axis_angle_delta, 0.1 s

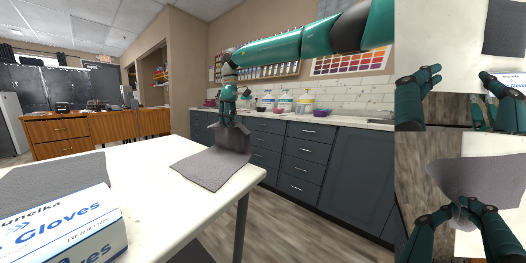R 500 -492 984, 0 -1 -100, -13 99 -1, 0, tips 0 -13 145, 12 4 147, -12 5 147. L 499 291 1116, 29 0 -96, 1 -100 0, 70, tips 0 44 146, 12 -42 147, -12 -43 147. Head -40 14. Camera 179 -60 1084, 74 -63 -25, -65 -76 0

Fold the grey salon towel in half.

right position: -0.4 3.1 -0.1; rotation: 0.49 0.56 -0.67 0.7; thumb: 0.0 1.6 -0.7; index: 0.0 -1.4 -0.6; middle: 0.0 -1.3 -0.6
left gripper: 7.0; thumb: 0.0 0.0 0.0; index: 0.0 0.0 0.0; middle: 0.0 0.0 0.0
head: 0.1 -0.1
